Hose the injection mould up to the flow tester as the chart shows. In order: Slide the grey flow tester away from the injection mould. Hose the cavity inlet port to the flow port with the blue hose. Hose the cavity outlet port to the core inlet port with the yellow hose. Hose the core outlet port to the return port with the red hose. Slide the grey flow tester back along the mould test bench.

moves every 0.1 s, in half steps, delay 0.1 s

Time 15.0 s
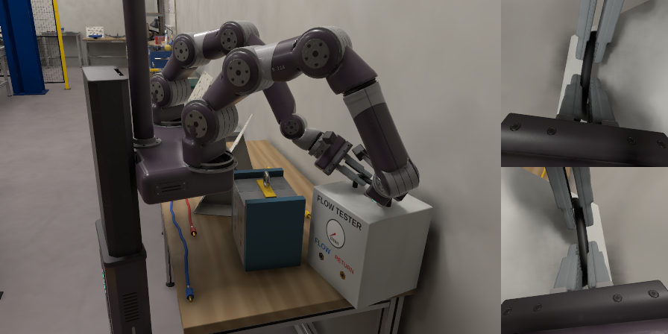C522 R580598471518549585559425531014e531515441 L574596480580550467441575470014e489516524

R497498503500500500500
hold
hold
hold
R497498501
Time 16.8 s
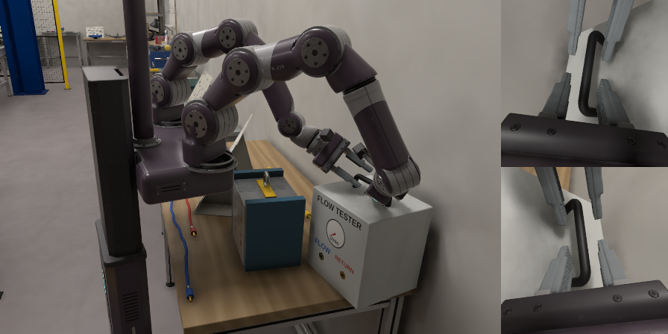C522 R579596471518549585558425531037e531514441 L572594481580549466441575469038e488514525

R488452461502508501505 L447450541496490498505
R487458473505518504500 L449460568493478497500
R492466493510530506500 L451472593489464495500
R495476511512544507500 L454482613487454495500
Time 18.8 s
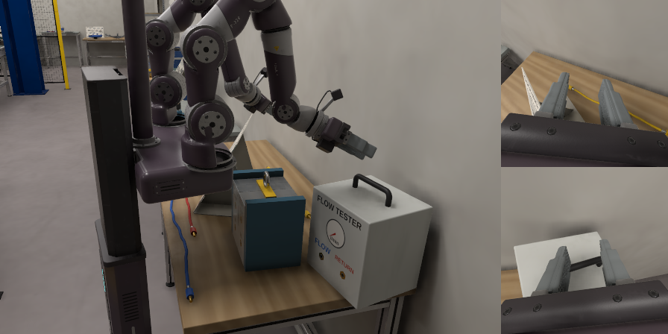C522 R572578479588546488508461408042e498487480 L516579601546548574566538435043e461489558

R488494519512546507500 L449496598489454495500
R492496514509534506500 L462496571491466496500
R497496507505520504500 L476498542494478498500
R499496502504510502500 L488496519
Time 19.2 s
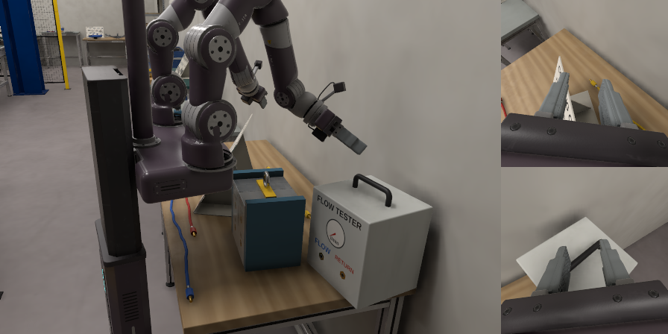C522 R569578483577553464479469407042e498486487 L506579621524555580584529455043e459488565

hold
L496498498
hold
hold
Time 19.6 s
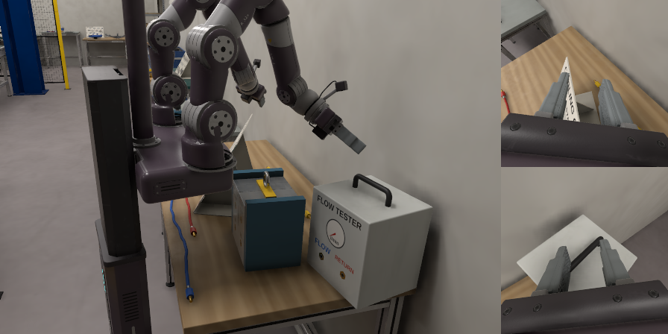C522 R569577483575555462475470408042e498486488 L504579624520555581586529459043e459488566

hold
hold
R499498497 L499498497
hold
hold
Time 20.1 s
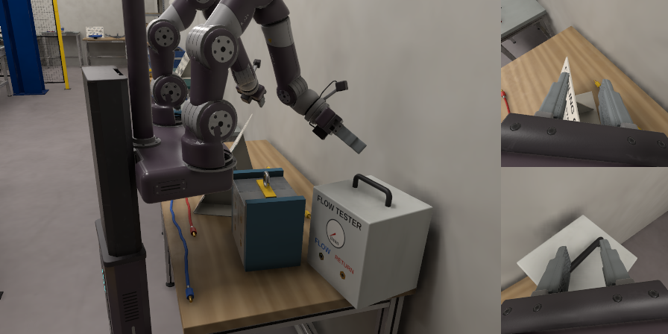C522 R569577483575555462475470408042e498486488 L505579624520555581586529459043e460488566

hold
B497500499
B490501498
B481502496
R491496496 L491496496 B472503494
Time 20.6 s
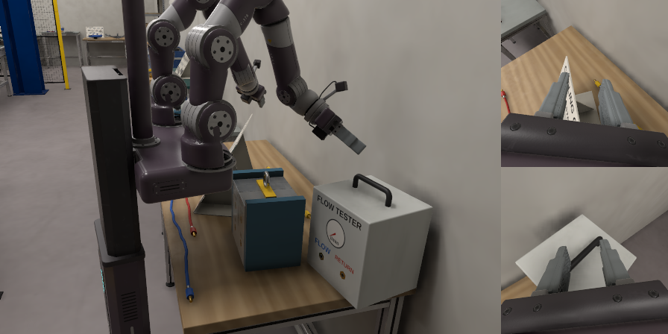C522 R568578483574555462475470408042e496486487 L504579623520555581586529458043e458488565

B463504492
B455506490
B449506489
B443507488
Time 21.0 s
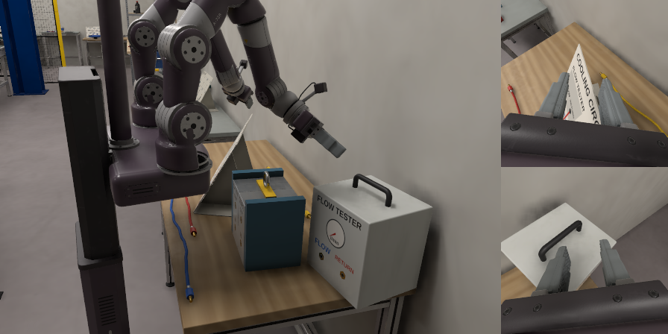C522 R552577474574555460472470409042e480485480 L491579616522555580585529456043e444488560

B438507487
B436508486
B434508486
B433508486
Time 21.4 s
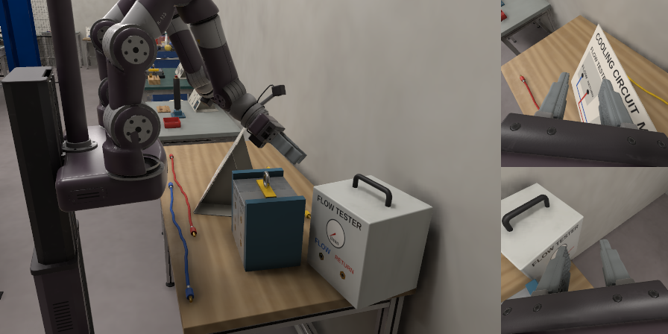C522 R525577462572555457469470410042e454486471 L469579606525555579583529453043e421488552

B434508486
B436508486
B439507487
B445507488
